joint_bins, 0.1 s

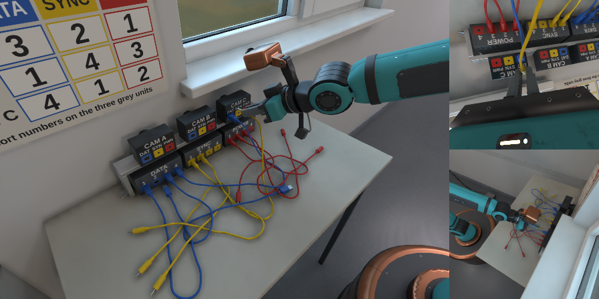R joints -36 -6 122 -11 5 12, 623 398 155, 70 49 -52, -56 83 1, 10. Camera 131 655 506, 70 -26 -66, -37 -93 -3

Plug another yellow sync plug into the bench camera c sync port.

127 129 124 123 142 141 0
